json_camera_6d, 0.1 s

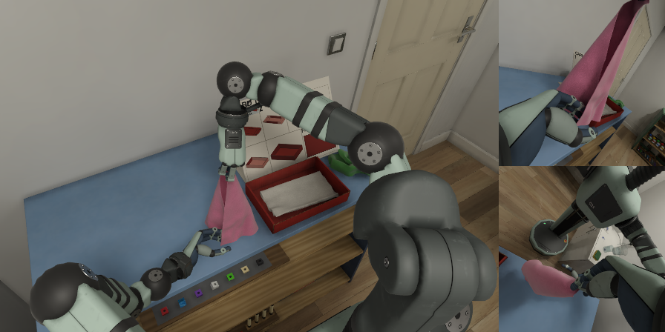R -42 0 749, -22 43 88, 12 90 -41, 0, tips 8 46 101, 17 36 103, 4 59 105, -11 46 102. L -62 198 861, 94 5 34, 21 69 -69, 26, tips 13 -20 104, 18 -58 105, 3 -60 105, -11 -57 103. Base. Camera 911, 0 -71 -71
{"right": {"position": [-0.042, 0.000, 0.749], "rotation": [0.968, -0.017, 0.249, 0.122, 0.903, -0.411], "gripper": 0.000, "thumb": [0.008, 0.046, 0.101], "index": [0.017, 0.036, 0.103], "middle": [0.004, 0.059, 0.105], "ring": [-0.011, 0.046, 0.102]}, "left": {"position": [-0.062, 0.198, 0.861], "rotation": [0.271, -0.718, -0.641, 0.208, 0.694, -0.689], "gripper": 0.026, "thumb": [0.013, -0.020, 0.104], "index": [0.018, -0.058, 0.105], "middle": [0.003, -0.060, 0.105], "ring": [-0.011, -0.057, 0.103]}, "base": [0.000, 0.000, 0.000]}

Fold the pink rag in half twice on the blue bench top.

{"right": {"position": [-0.042, 0.000, 0.749], "rotation": [0.968, -0.017, 0.249, 0.122, 0.903, -0.411], "gripper": 0.000, "thumb": [0.013, 0.047, 0.101], "index": [0.018, 0.036, 0.103], "middle": [0.004, 0.059, 0.105], "ring": [-0.011, 0.046, 0.102]}, "left": {"position": [-0.062, 0.196, 0.863], "rotation": [0.270, -0.719, -0.641, 0.208, 0.693, -0.690], "gripper": 0.014, "thumb": [0.013, -0.025, 0.104], "index": [0.018, -0.052, 0.105], "middle": [0.003, -0.054, 0.105], "ring": [-0.011, -0.051, 0.102]}, "base": [0.000, 0.000, 0.000]}
